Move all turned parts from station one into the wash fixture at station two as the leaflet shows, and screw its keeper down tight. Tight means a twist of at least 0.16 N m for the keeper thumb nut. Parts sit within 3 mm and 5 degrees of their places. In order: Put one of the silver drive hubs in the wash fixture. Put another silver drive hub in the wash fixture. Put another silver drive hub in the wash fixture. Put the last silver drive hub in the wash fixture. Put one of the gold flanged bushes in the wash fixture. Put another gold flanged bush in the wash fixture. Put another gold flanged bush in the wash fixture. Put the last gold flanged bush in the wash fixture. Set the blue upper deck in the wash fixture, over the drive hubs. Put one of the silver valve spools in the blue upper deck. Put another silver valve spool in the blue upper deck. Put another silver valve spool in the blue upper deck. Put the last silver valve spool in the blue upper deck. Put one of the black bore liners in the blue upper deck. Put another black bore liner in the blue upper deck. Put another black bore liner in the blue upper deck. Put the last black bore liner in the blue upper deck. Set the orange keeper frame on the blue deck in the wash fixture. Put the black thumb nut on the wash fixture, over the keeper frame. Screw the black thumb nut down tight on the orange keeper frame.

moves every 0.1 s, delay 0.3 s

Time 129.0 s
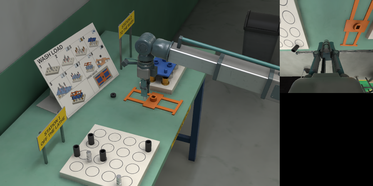C536 R508750596500600499536501593016e530696585

R529494570
R529494570
R529494570
R529494570
R529493570
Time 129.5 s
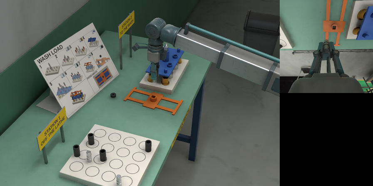C536 R519747624500600499536501593016e539694610

R528493570
R528493570
R528494570
R529495570
R529496570
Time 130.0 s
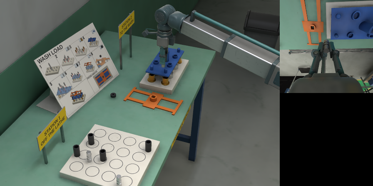C536 R529745649500600499536501593016e548692635

R528500569
R527506566
R523518557
R519528545
R512532528
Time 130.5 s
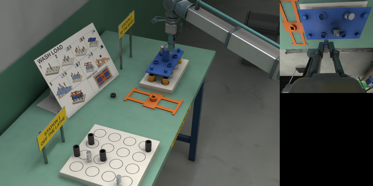C536 R541744680500600499536501593016e557690660

R507532515
R502527506
R501521502
R500516501
R500513500
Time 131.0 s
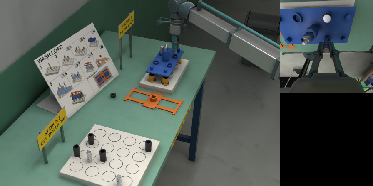C536 R546753694500600499536501593016e562699675

hold
R500504500
hold
hold
R500500500500500500510
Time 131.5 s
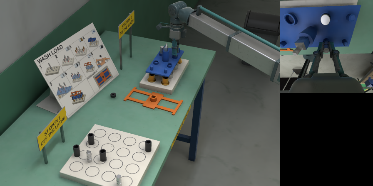C536 R546760694500600500536500593016e562705676

hold
hold
hold
R500499500
R500492500
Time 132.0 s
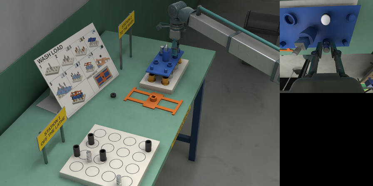C536 R546760694500600500536500593027e562705676

R500481500
R499465498
R498452495
R493448487
R488450478
R479462464
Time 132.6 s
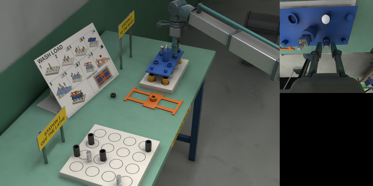C536 R546755694500600500536500593027e562701676

R472474452
R467489443
R465499438
R464506436
R463510435500500500505
